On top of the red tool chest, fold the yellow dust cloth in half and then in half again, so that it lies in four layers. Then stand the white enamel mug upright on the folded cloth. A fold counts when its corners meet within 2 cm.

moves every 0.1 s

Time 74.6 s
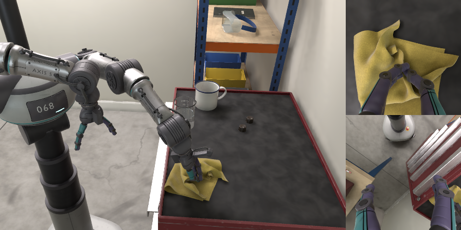C535 R454621394500600500576500566083t500450596i508549597m492549597e399567395 L519649389538592501477511403000t500504597i508503597m492497598e469596431

L499496500
L498493500
L497490499
L495488499
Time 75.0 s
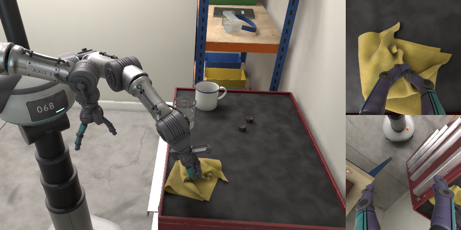C535 R454621394500600500576500566083t500450596i508549597m492549597e399567395 L518646389538592501477511403000t500504597i508503597m492497598e469594431

L494488499
L494490499
L496493499
L498496499
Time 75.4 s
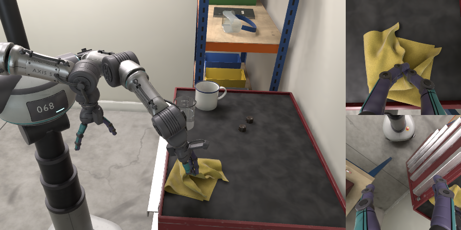C535 R454621394500600500576500566083t500450596i508549597m492549597e399567395 L516642388538592502477511403000t500504597i508503597m492497598e467591431

L499498500
hold
hold
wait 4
L496498500500503502500
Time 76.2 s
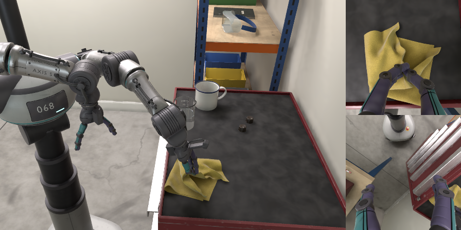C535 R454621394500600500576500566083t500450596i508549597m492549597e399567395 L516642388538592501477511403000t500504597i508503597m492497598e467590431

L492496500500506504500e503492506
L488495500500509506500
L485495500500511508500
L484497499501512510500
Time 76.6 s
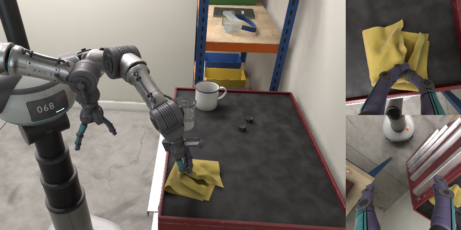C535 R454621394500600500575500566083t500450596i508549597m492549597e399567395 L511640388530595497464509407000t500504597i508503597m492497598e468586434

L484499498502513511500
L484502498502514510500
L484506498502513510500
L486508498502512509500
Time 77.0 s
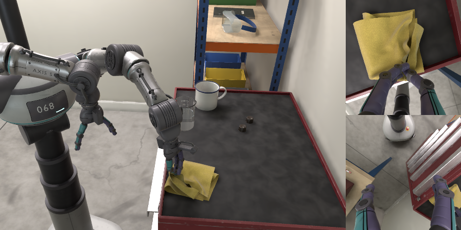C535 R454621394500600500575500566083t500450596i508549597m492549597e399567395 L504642387514599496446504416000t500504597i508503597m492497598e469586435

L488509498503510507500
L491507498502508505500
L494505499501505503500
L497503500501503502500
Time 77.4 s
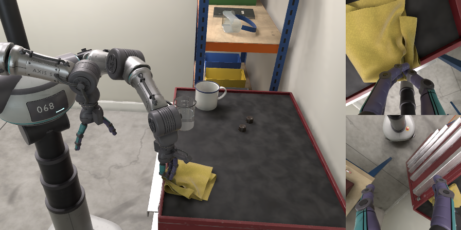C535 R454621394500600500575500566083t500450596i508549597m492549597e399567395 L500645386506600497436502423000t500504597i508503597m492497598e470589434

L499501500500501501500
hold
hold
hold
L500501500
